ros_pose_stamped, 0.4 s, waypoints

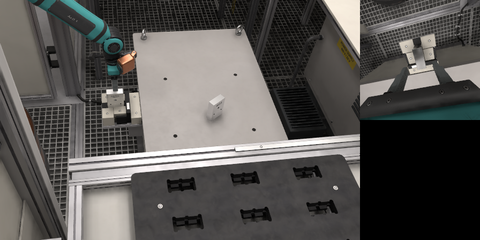R 657 115 594, 0 0 -100, 0 100 0, 64. Camera 684 -1109 1795, 14 63 -76, 99 -15 6
pose: {position: {x: 0.6573, y: 0.1149, z: 0.5940}, orientation: {x: 0.000, y: -1.000, z: 0.000, w: 0.001}}
gripper: {position: 0.0636}

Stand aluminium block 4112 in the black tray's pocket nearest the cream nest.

pose: {position: {x: 0.6525, y: 0.1140, z: 0.5044}, orientation: {x: 0.000, y: -1.000, z: 0.000, w: 0.000}}
